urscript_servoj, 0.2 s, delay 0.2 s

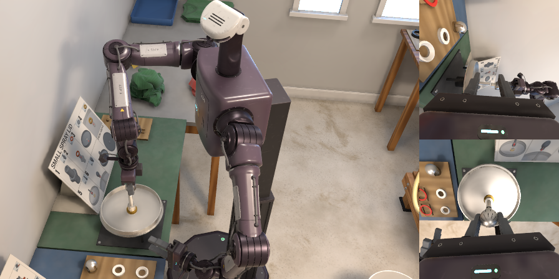R joints 93 10 -112 101 -68 -1 13, 387 8 218, 0 0 -100, -22 -98 0, 38. L joints 18 62 -105 87 71 30 -28, 348 227 160, 74 -67 0, 0 0 100, 41. Torso joints 928. Base. Camera 440 1072 1476, -22 -69 -69, -97 25 5
servoj([1.6299, 0.1765, -1.9566, 1.7699, -1.1867, -0.0163, 0.2281]) # right
rq_move(168) # right
servoj([0.3056, 1.0867, -1.8324, 1.5219, 1.2351, 0.5314, -0.4832]) # left
rq_move(160) # left
set_torso([0.928])
set_base([0.000, 0.000, 0.0000])

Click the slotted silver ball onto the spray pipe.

servoj([1.6044, 0.1594, -1.9809, 1.7301, -1.1717, -0.0369, 0.2070]) # right
rq_move(191) # right
